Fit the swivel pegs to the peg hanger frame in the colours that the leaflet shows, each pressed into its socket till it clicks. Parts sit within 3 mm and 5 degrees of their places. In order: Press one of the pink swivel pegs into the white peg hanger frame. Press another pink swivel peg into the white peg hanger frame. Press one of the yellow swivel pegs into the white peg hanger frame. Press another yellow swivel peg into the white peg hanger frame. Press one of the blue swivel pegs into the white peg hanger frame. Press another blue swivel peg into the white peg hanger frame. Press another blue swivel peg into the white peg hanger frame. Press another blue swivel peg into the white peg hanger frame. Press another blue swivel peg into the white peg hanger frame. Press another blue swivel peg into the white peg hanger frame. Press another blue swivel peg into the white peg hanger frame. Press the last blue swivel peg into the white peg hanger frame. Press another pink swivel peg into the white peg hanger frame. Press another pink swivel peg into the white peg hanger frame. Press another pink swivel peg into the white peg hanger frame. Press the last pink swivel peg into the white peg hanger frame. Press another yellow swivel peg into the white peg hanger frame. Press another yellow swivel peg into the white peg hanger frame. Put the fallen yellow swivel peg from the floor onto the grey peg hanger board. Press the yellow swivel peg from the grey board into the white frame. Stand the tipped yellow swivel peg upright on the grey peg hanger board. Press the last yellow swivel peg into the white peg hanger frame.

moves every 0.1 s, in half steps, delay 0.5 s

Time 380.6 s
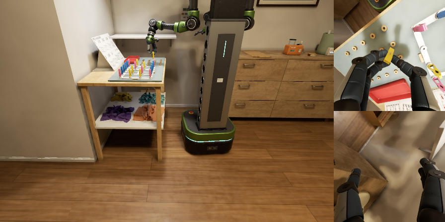C529 R583554728464573558434436539126t500425646i512574647m488574647e660515651 L463577662511599508435513425001t500510644i512488647m488496645e550515645

L480530468
L493520486
hold
L502502499498502501500
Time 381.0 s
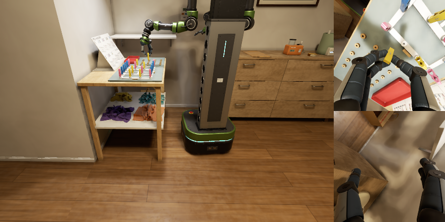C529 R583554728464573558434436539126t500425646i512574647m488574647e660515651 L454577651514599505419514443001t500510644i512488647m488496645e546515646

hold
Li500514494m500505498
hold
L503506498500502500500
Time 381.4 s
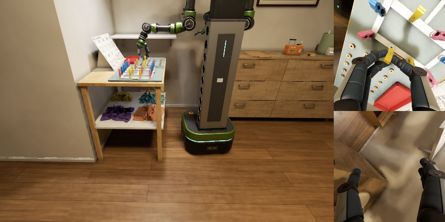C529 R583554728464573558434436539126t500425646i512574647m488574647e660515651 L449582644515599503412515455001t500510644i512488647m488496645e543515647

L504516499502508499500
L506524498502510499500
L504524499
L504524499501504502500
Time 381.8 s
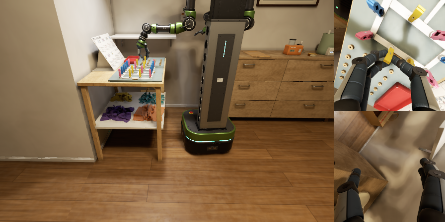C529 R583554728464573558434436539126t500425646i512574647m488574647e660515651 L449583644515599503411514456001t500510644i512488647m488496645e543515647

L502528499
L504528499
hold
hold
